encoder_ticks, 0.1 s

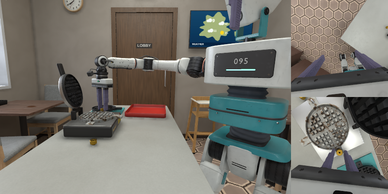R joints 117 81 -116 74 -86 91 160, 405 -610 87, 0 0 -100, 20 -98 0, 36. L joints 130 21 -95 62 -60 115 -134, 475 157 387, 0 0 -100, 0 -100 0, 128. Torso joints 333. Base. Camera 829 217 290, -67 -73 -15, -74 67 1
3375,2974,724,2885,1065,3084,3866,36,3531,2293,965,2755,1367,3361,522,128,333,0,0,2048

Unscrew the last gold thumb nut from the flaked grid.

3375,2974,724,2884,1066,3084,3865,0,3531,2293,965,2755,1367,3361,522,128,333,0,0,2048
